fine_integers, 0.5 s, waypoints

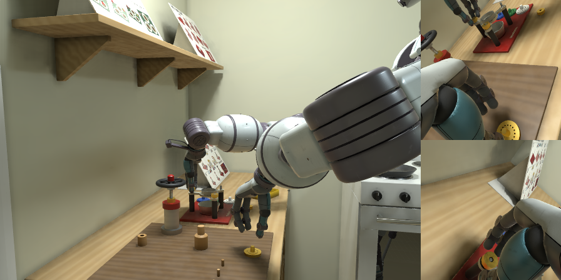R 844 -118 115, 0 0 -100, 41 -91 0, 33, tips 21 32 153, 34 86 154, 9 85 154. L 528 152 86, 0 1 -100, -85 53 0, 40, tips 21 -28 153, 34 -88 154, 9 -88 154. Base. Camera 282 1089 457, 37 -92 -12, -93 -37 -1
84388,-11784,11526,-30723,-6532,14,3309,2125,3185,15268,3373,8584,15428,887,8483,15400,52807,15183,8575,-15192,27422,102,3968,2126,-2788,15323,3364,-8769,15437,918,-8825,15423,0,0,0

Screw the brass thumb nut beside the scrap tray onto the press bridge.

84310,-11970,11432,-25264,-18622,-16,3345,2139,3161,15273,3369,8441,15483,883,8570,15432,52805,15118,8603,-15190,27418,109,3967,2142,-2826,15328,3358,-8595,15430,916,-8833,15419,-9,-11,-5
